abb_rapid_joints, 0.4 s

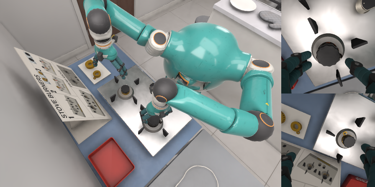R joints 105 120 -40 122 126 -108 -50, 331 -376 196, 0 0 -100, 0 100 0, 126, tips 0 -75 146, 12 74 147, -12 74 147. L joints 134 25 -67 83 -77 101 -144, 435 -114 123, 0 0 -100, -59 81 0, 67, tips 0 43 146, 12 -41 147, -12 -41 147. Torso joints 330. Base. Camera 664 -113 721, -46 -15 -88, -38 92 4
T_ROB_R: MoveAbsJ [104.8,119.6,-40.3,122.0,125.9,-107.9,-49.7], vmax, fine, tool0;
T_ROB_R: g_MoveTo 126.1;
T_ROB_R: Set_thumb [0.0,-74.9,145.6];
T_ROB_R: Set_index [11.5,73.7,146.7];
T_ROB_R: Set_middle [-11.5,73.7,146.7];
T_ROB_L: MoveAbsJ [134.3,24.7,-67.5,83.1,-77.3,100.5,-143.5], vmax, fine, tool0;
T_ROB_L: g_MoveTo 67.0;
T_ROB_L: Set_thumb [0.0,43.0,145.8];
T_ROB_L: Set_index [11.5,-41.1,146.7];
T_ROB_L: Set_middle [-11.5,-41.1,146.7];
Set_torso [329.9];
Set_base [0.0,0.0,0.0];

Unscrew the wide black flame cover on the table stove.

T_ROB_R: Set_index [11.5,73.6,146.8];
T_ROB_L: MoveAbsJ [132.0,24.7,-68.2,84.9,-79.3,99.2,-149.4], vmax, fine, tool0;
T_ROB_L: g_MoveTo 67.1;
T_ROB_L: Set_index [11.5,-41.8,146.8];
T_ROB_L: Set_middle [-11.5,-41.8,146.8];
Set_base [-0.1,0.0,0.0];
